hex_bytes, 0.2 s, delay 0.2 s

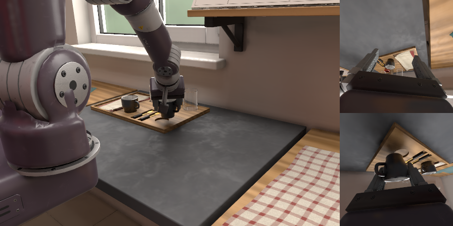R -19 293 881, -3 75 67, -100 1 -6, 60. L -346 228 958, 37 93 9, -22 0 98, 93. Base. Camera 1161, -1 34 94, 100 4 0

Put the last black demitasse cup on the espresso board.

80583585D80080080068F800800800800800800020800800800
